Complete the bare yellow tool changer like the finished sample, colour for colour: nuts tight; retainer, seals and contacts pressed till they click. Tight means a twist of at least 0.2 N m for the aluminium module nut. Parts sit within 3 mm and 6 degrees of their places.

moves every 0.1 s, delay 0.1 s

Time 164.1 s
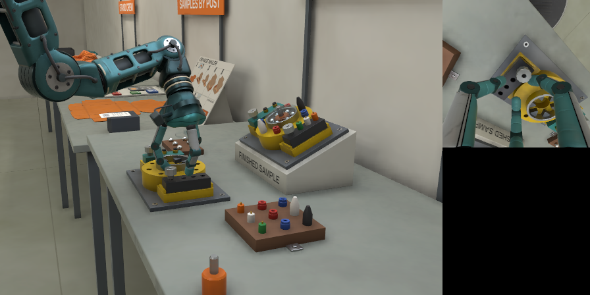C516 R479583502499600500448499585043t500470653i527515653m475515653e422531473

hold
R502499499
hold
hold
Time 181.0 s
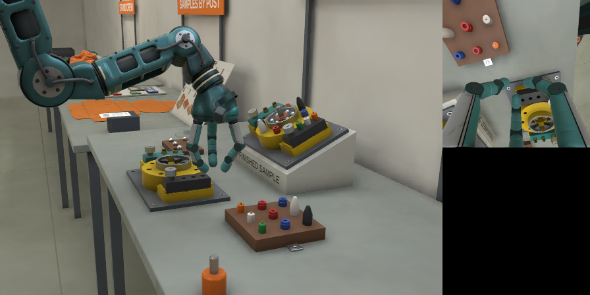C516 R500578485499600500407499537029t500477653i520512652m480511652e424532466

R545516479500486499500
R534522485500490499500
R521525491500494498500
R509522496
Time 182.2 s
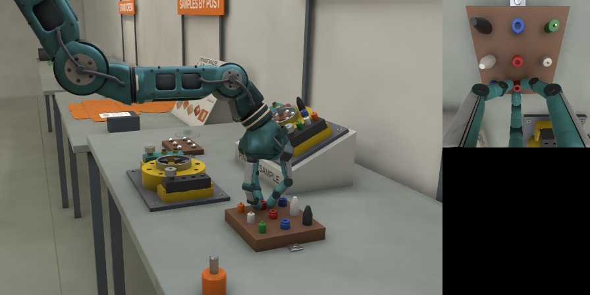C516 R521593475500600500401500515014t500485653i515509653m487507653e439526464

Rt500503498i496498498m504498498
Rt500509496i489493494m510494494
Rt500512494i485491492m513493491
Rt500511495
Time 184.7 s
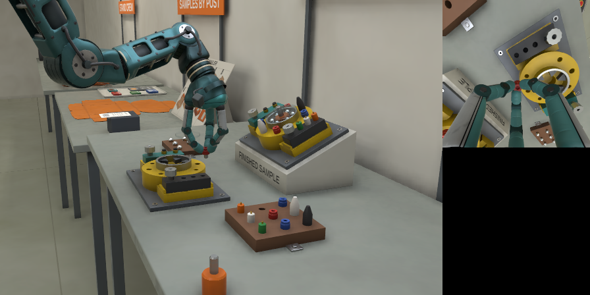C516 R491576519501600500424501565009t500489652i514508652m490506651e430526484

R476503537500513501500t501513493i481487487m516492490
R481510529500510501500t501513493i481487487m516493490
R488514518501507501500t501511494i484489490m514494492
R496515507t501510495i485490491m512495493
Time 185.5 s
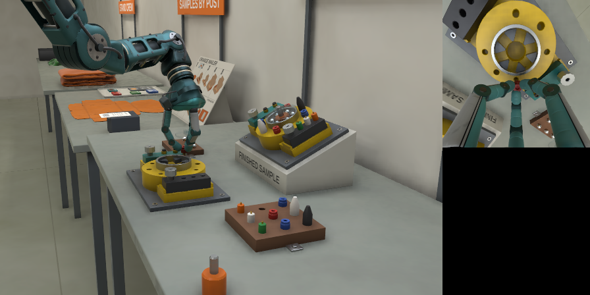C516 R478582537500600500441500581009t500488652i514508652m490506652e431520496

Rt501509496i485490491m511496494
Rt501509495i485490491m511496494
Rt501509495i485490491m511496494
Rt501509495i485490491m511496494
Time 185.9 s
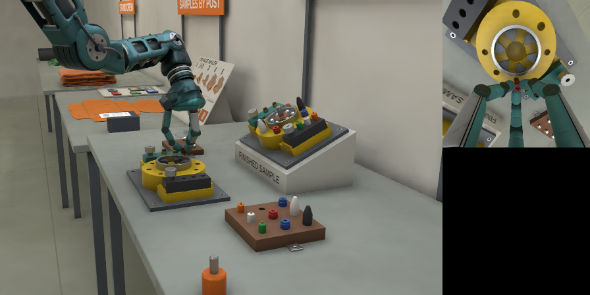C516 R478582537500600500441500581009t500488652i514508652m490506652e431520496

Rt501509495i485489490m511496494
R500501500t501509495i485489490m511496494
R501502499t501509496i485489491m511496495
R501503499t501509496i485489491m511496495
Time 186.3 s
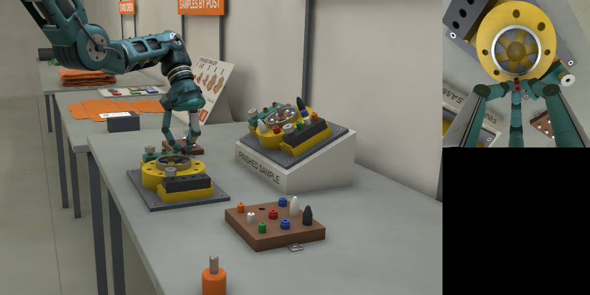C516 R478582537500600500441500581009t500488652i513508652m490506652e431520496

R500504499t501509496i485489491m511496495
R500504500t501509496i485489491m512496494
R500504500t501509496i485489491m512496494
R500504500t501509495i485489491m512496494
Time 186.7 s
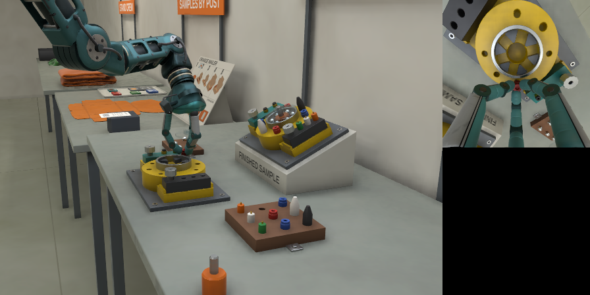C516 R479584536500600500441500581009t500488652i513508652m490506652e431520496

R500504500t501509495i485489491m512496494
R499504500t501509495i485489491m512496494
R499504500t501509496i485489491m512496494
R500505500t501509496i485489491m512496494
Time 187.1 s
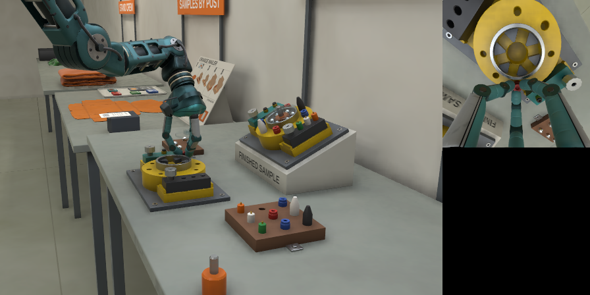C516 R479585536500600500441500581009t500488652i513508652m490506652e431520496

R500505500t501509496i485489491m512496494
R500500500t501510495i484489490m513496493
Rt501511494i483488489m515495492
Rt501512494i483488489m515495492
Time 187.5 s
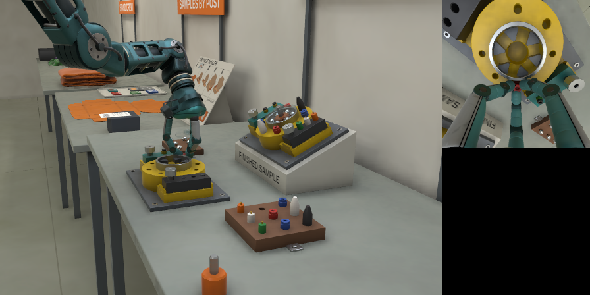C516 R479586537500600501441500581009t500488652i513508652m490506652e431519497

Rt501511495i483488489m515495492
Rt501511495i483488489m515495492
Rt501511494i483488488m515495491
Rt501511494i484488489m514495492
R499500499t500505498i492494496m507498497
Rt500499500i500500501m500500501
Ri501501500m499500500
R499501500t500498500i501501500m499501500
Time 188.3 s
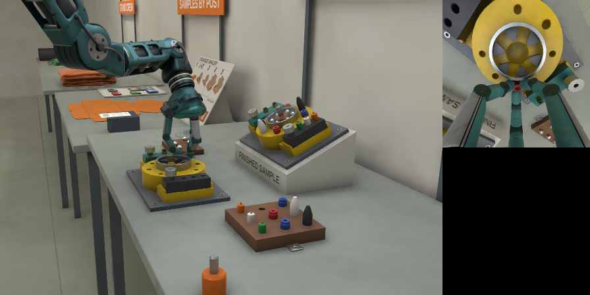C516 R479586537500600501441500581011t500487652i514508653m488507653e431520496

Rt500498500i502501499m499501499
Rt500497500i503502500m498501500
Rt500491500i506504500m493504499
R500500500t500493500i505503500m492505499
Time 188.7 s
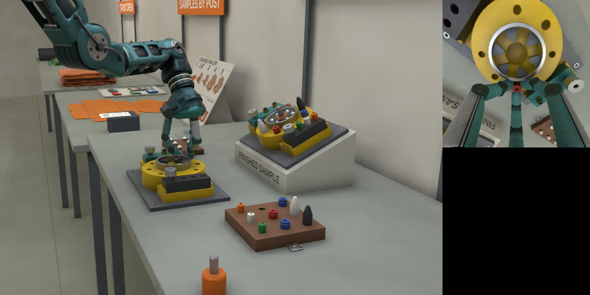C516 R479586536500600500441500581017t500484652i516509652m486508653e431520497

Ri502501500m494503500
Rm498501500
Rm500500501
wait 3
R500493499
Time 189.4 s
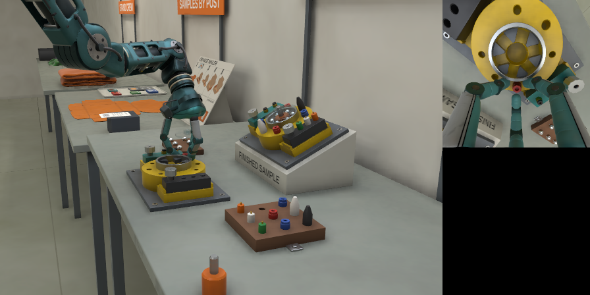C516 R479586536500600500441500581028t500478652i519511652m480511653e431520497

R501482497
R509479484
R520483466499501500500
R528491452
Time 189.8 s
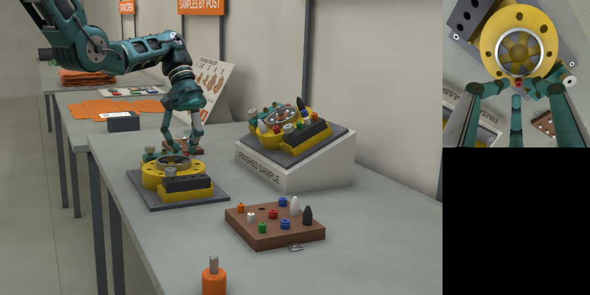C516 R480580534500600501441500581028t500478652i519511652m480511653e431521494

R532497448500501500500
R533501446500502500500
R533503446
R533503447499502499500
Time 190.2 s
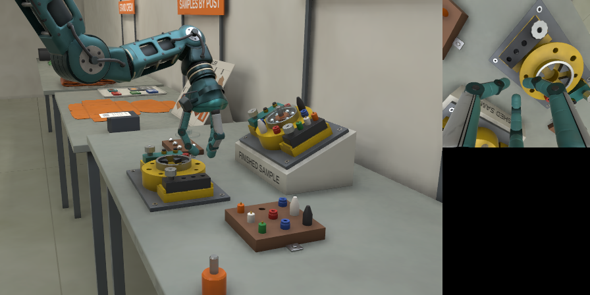C516 R493578512500600500443499582028t500478652i519511652m480511653e434525483

R533503447
R533502447500501500500
R533502446500502500500
R533503446
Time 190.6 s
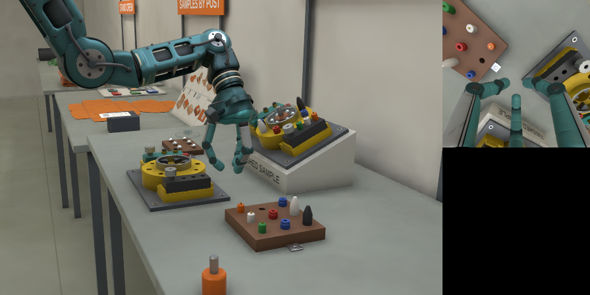C516 R507579489499600500445499583028t500478652i519511652m480511653e439525474

R532504446499502499500
R532505448
R530507450
R524514459500501499500
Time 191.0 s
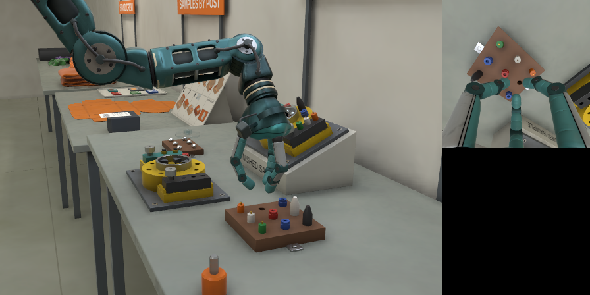C516 R522581465499600500447499585028t500478652i519511652m480511653e448522466

R516522473
R508523487499501499500
R503519497m501499500
R501512501t500505500i496498500m505497500
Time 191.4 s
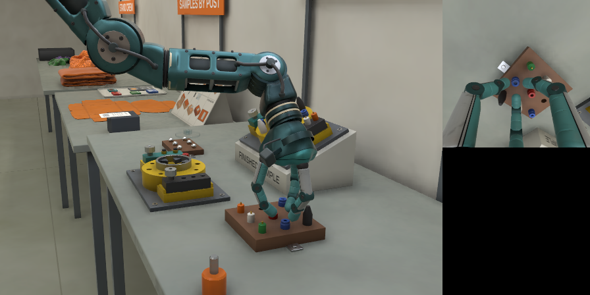C516 R529589452499600500448499585028t500478652i519511652m480511653e456517461

R500506501
Rt500505500i496498500m505497500
Rt500505500i496498500m505497500
Rt500505500i496498500m505497500
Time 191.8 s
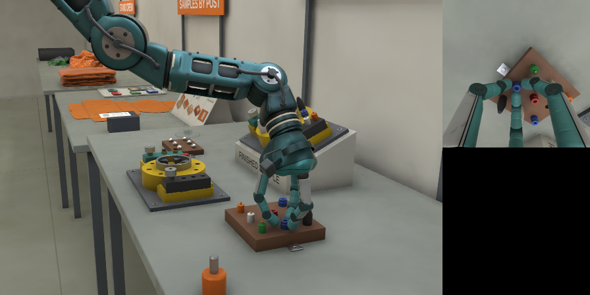C516 R530593452500600500448500586019t500483652i516509652m485509653e458516462

Rt500505500i496498500m505497500
Rt500503500i499500500m501499499
Rt500506497i492496496m508495495
Rt500511494i485491491m515491490
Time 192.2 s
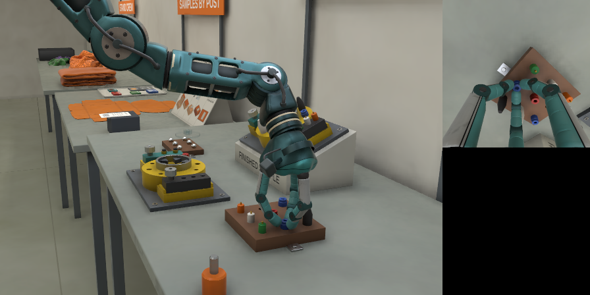C516 R530592452500600500448500586012t500486653i514508653m488507654e457516462

Rt500515491i480489487m520489487
hold
R500493501t500513493m518490489
R499484501500499500500
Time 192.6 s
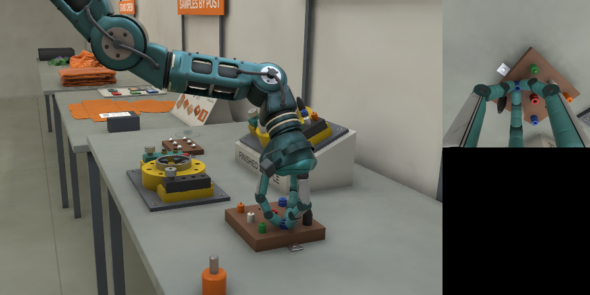C516 R530593452500600500448500586009t500489652i513508652m490506652e457516462

R491478509500494500500t500512493
R480477521500487500500
R471481531500481500500
R466487537500478501500
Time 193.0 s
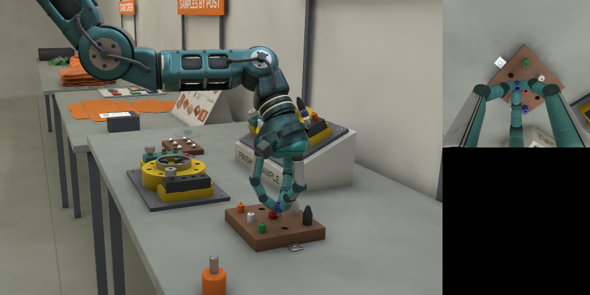C516 R526584456500600500440501580009t500488651i513508652m490506652e449521463

R464492539500476501500
R465494539501476500500
R465495538501476500500
R464495538500476501500
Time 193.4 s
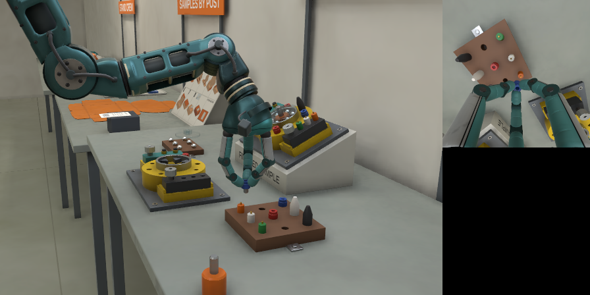C516 R511580472501600500417501556009t500488651i513508652m490506652e433529465

R464495538500476501500m518491489
R464495539501476501500m518491489
R464495539501476501500m518491489
R465495539501476501500m518491489
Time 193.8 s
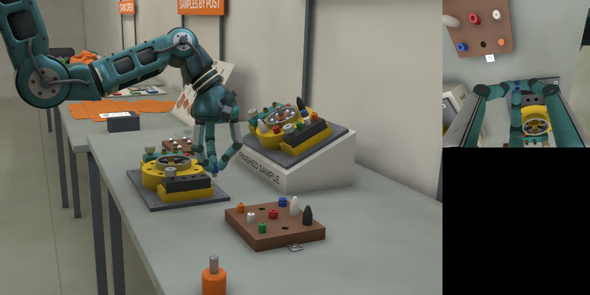C516 R495577489500600499403501522009t500489651i513508652m490506652e420533465

R465495539501476501500i480489487m518492489
R464495538501476500500m518492489
R464496538501476500500m518492489
R464496539500476501500i481489488m518492489
